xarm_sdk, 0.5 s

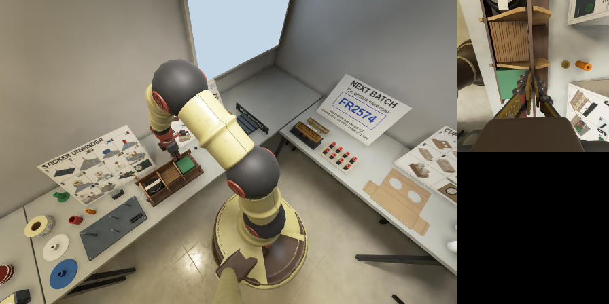R 572 81 139, 1 1 -100, 100 -2 1, 5. Camera 32 150 973, 39 -33 -86, -63 -77 0
arm.set_servo_cartesian([571.6, 81.2, 138.6, 179.6, -0.5, 88.9])
arm.set_gripper_position(31)

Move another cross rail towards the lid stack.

arm.set_servo_cartesian([571.3, 103.4, 174.9, 179.7, -0.6, 88.8])
arm.set_gripper_position(0)
